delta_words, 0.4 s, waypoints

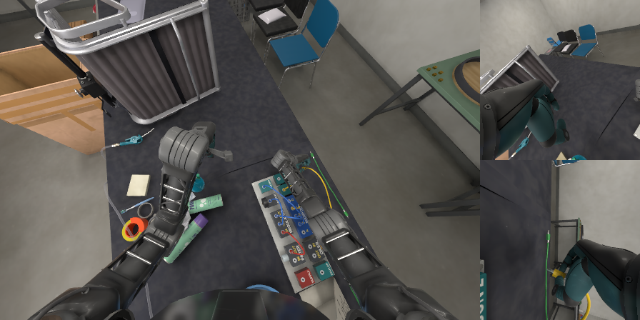R 367 853 276, 59 66 -47, 62 0 78, 2, tips 19 35 106, 18 58 107, 6 45 63, -10 42 56. L -91 476 235, 0 100 0, 0 0 -100, 11, tips 18 -28 106, 18 -65 107, 6 -43 75, -10 -41 66. Base. Head 0 69. Camera 955, 0 93 36, 100 0 0

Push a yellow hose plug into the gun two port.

R left 93 up 3 near 8 tipnear 5 ccw 15 tipright 8 close 2t502517490i504484490m500500500r500500500 L near 1 tipaway 0 open 1t500501500i500500500m500500500r500500500 B500500500
